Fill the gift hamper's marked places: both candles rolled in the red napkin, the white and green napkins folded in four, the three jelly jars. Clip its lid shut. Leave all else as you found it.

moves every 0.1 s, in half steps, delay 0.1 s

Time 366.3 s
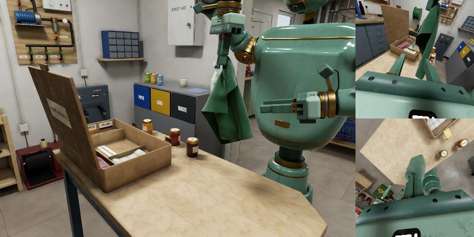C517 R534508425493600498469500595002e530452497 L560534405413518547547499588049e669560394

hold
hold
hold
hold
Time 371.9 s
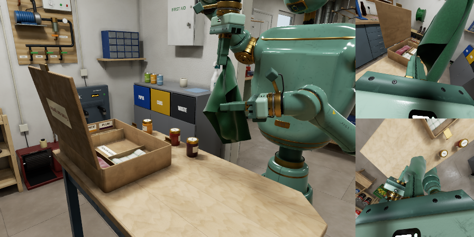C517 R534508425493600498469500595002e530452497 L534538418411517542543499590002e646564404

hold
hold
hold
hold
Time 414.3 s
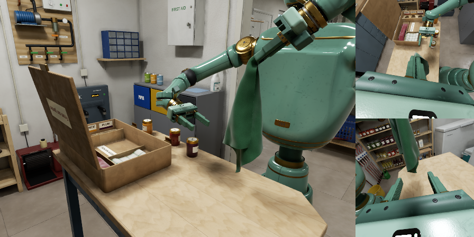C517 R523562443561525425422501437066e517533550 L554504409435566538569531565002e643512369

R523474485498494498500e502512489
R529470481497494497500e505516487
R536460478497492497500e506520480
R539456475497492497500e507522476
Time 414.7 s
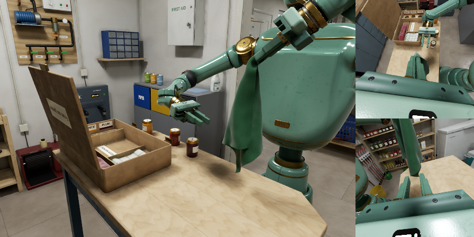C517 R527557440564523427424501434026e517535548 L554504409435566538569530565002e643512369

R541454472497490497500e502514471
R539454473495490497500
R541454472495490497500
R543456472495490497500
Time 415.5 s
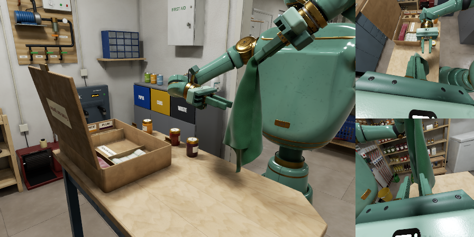C517 R544539429574517435434501425026e516537536 L554504409435566538569531565002e643512369

R525472484497494497500
R518478488498496498500
R511488493
hold
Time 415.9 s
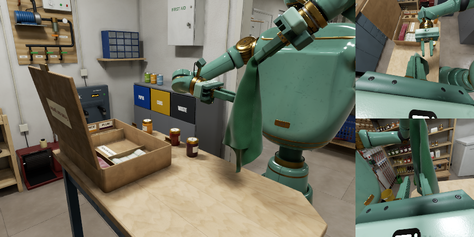C517 R550533425578514439438500422026e516537530 L554504409435566538569531565002e643512369

hold
hold
R511496495500500498495
R523494491500498498494
R531498485e500500484
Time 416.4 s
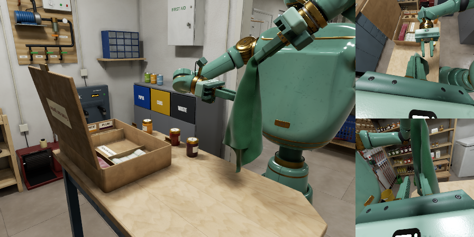C517 R551532425578513439438500422026e516537530 L554504409435566538569530565002e643512369

R534504478
R531506475
R528504477500500500490
R517504486
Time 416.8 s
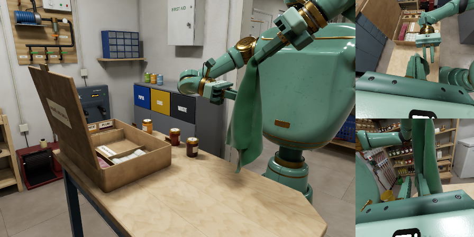C517 R558533420578513439439500421009e517538524 L554504409435566538569530565002e643512369

R507504494
R500510500
R497516503
R497526505
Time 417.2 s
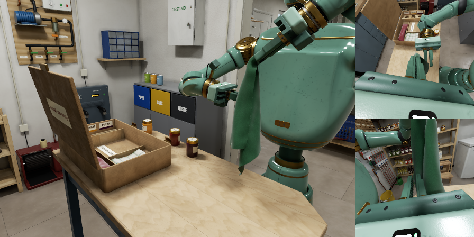C517 R560534418578513439439500421010e518539523 L554504409435566538569531565002e643512369

R495534507500502500503
R496536509500500500503
R496536511500500500497
R498536511500500500496
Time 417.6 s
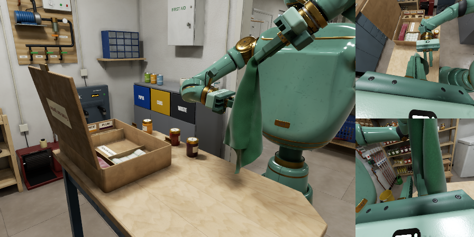C517 R559540420578513439439500421013e520542525 L554504409435566538569530565002e643512369

R498534511
R500528510
R500522508
R499514504
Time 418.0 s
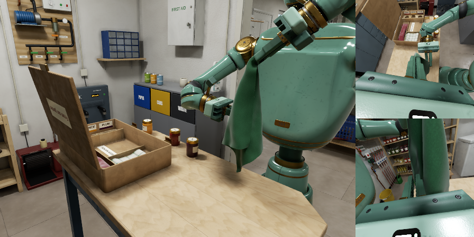C517 R558547422578513439438500421007e522545527 L554504409435566538569530565002e643512369

hold
hold
hold
hold
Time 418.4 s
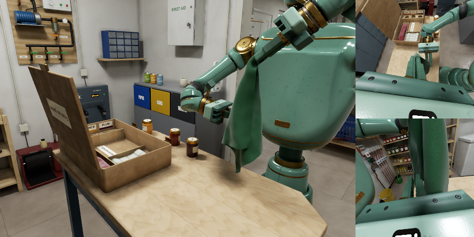C517 R558549422578513439438500421007e522546528 L554504409435566538569531565002e643512369

hold
hold
hold
hold
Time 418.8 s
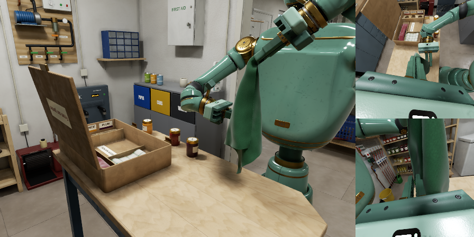C517 R558549422578513439439500421007e522546528 L554504409435566538569531565002e643512369

hold
hold
hold
hold
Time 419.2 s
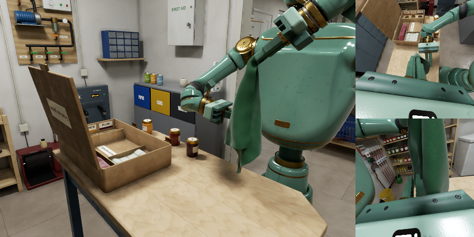C517 R558549422578513439439500421007e522546528 L554504409435566538569531565002e643512369

hold
hold
R502504500
R504510499
hold
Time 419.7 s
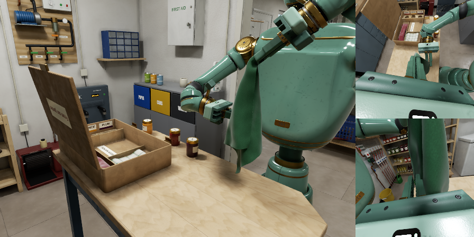C517 R558550422578513439438500421007e522546528 L554504409435566538569531565002e643512369

hold
R500500500
R500500500500500500493
hold
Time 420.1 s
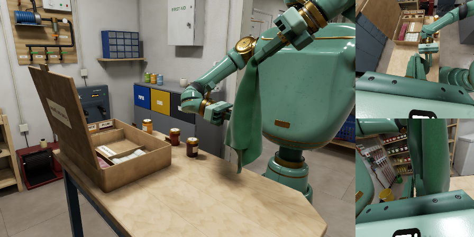C517 R558551422578513439438500421007e523547528 L554504409435566538569531565002e643512369

hold
hold
hold
hold
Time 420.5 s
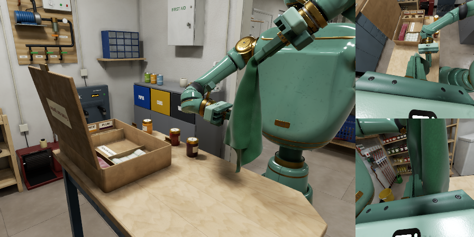C517 R558551422578513439439500421002e523547528 L554504409435566538569531565002e643512369

hold
hold
hold
hold
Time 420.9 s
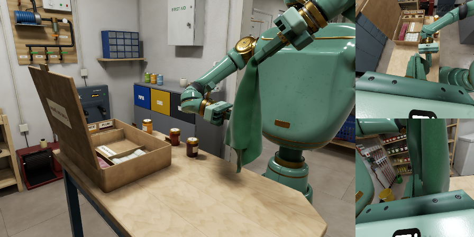C517 R558551422578513439439500421002e523547528 L554504409435566538569531565002e643512369

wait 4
R501496504503504503500e490488510 L500498500498504498500
R502494508507508505500 L500498498495508497500
R502492510512512506500 L497500495493512495500
R505490511514516507500 L496500493491516496500
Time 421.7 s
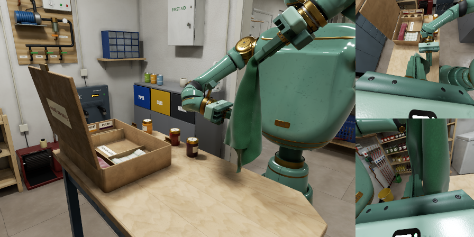C517 R558550423576517437436502424002e520544531 L554503409437568539572531562002e641511369

R505488513516520509500 L496500493488518494500
R505486515519522510500 L496500493486520493500
R505486515519524510500 L494502491484520493500
R507484515519524510500 L493502489484520493500
